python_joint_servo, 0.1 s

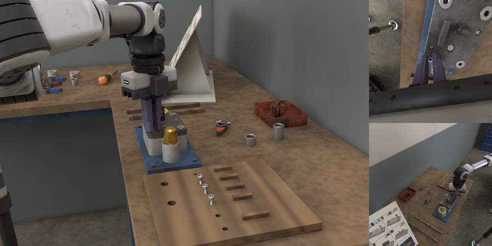R joints 85 108 -74 144 -67 84 -56, 510 -41 78, 0 0 -100, 90 43 0, 10. Torso joints 480. Base. Camera 400 -822 383, 21 91 -36, 97 -24 -3
arm.servo_j([1.492, 1.893, -1.293, 2.510, -1.161, 1.470, -0.976])
arm.gripper.move(0.010)
torso.move(0.480)
base.move(0.000, 0.000, 0.000)

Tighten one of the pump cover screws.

arm.servo_j([1.490, 1.887, -1.293, 2.511, -1.164, 1.475, -0.503])
arm.gripper.move(0.000)
torso.move(0.481)
